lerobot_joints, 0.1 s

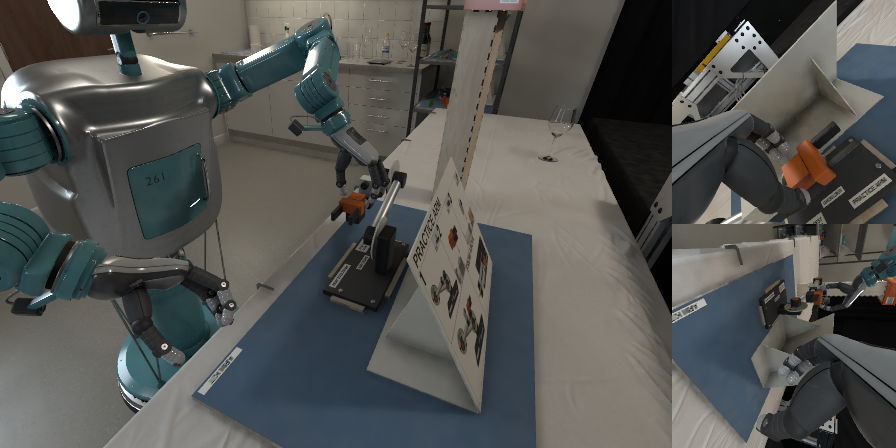R joints 104 79 -91 115 100 -34 -71, 569 -300 211, 70 -6 -71, 8 100 0, 55, tips 16 12 124, 21 82 125, 5 81 125. L joints 133 30 -117 105 74 -64 82, 592 124 229, 0 0 -100, -100 -4 0, 51, tips 15 -14 124, 21 -80 126, 4 -80 126. Torso joints 188. Base. Camera 850 -476 558, -39 75 -53, 88 47 1
{"right_j1.pos": 104.1, "right_j2.pos": 79.1, "right_j3.pos": -91.1, "right_j4.pos": 114.6, "right_j5.pos": 99.5, "right_j6.pos": -34.4, "right_j7.pos": -70.9, "right_grip.pos": 57, "right_thumb_x.pos": 15.5, "right_thumb_y.pos": 11.7, "right_thumb_z.pos": 124.2, "right_index_x.pos": 21.4, "right_index_y.pos": 81.5, "right_index_z.pos": 125.2, "right_middle_x.pos": 4.5, "right_middle_y.pos": 81.4, "right_middle_z.pos": 125.2, "left_j1.pos": 133.4, "left_j2.pos": 30.2, "left_j3.pos": -116.6, "left_j4.pos": 104.9, "left_j5.pos": 74.0, "left_j6.pos": -64.2, "left_j7.pos": 82.1, "left_grip.pos": 53, "left_thumb_x.pos": 15.0, "left_thumb_y.pos": -13.6, "left_thumb_z.pos": 124.4, "left_index_x.pos": 21.1, "left_index_y.pos": -79.7, "left_index_z.pos": 125.6, "left_middle_x.pos": 4.2, "left_middle_y.pos": -79.8, "left_middle_z.pos": 125.8, "t1.pos": 188.4, "forward.pos": 0.0, "left.pos": 0.0, "turn_left.pos": 0.0}

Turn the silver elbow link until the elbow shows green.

{"right_j1.pos": 104.1, "right_j2.pos": 79.1, "right_j3.pos": -91.1, "right_j4.pos": 114.6, "right_j5.pos": 99.6, "right_j6.pos": -34.4, "right_j7.pos": -70.9, "right_grip.pos": 57, "right_thumb_x.pos": 15.6, "right_thumb_y.pos": 11.0, "right_thumb_z.pos": 124.2, "right_index_x.pos": 21.4, "right_index_y.pos": 81.5, "right_index_z.pos": 124.9, "right_middle_x.pos": 4.6, "right_middle_y.pos": 82.0, "right_middle_z.pos": 125.1, "left_j1.pos": 132.1, "left_j2.pos": 30.1, "left_j3.pos": -117.1, "left_j4.pos": 105.3, "left_j5.pos": 72.2, "left_j6.pos": -63.7, "left_j7.pos": 83.3, "left_grip.pos": 53, "left_thumb_x.pos": 14.8, "left_thumb_y.pos": -13.5, "left_thumb_z.pos": 124.4, "left_index_x.pos": 21.6, "left_index_y.pos": -79.4, "left_index_z.pos": 125.6, "left_middle_x.pos": 4.1, "left_middle_y.pos": -79.9, "left_middle_z.pos": 125.7, "t1.pos": 188.4, "forward.pos": 0.0, "left.pos": -0.1, "turn_left.pos": 0.0}
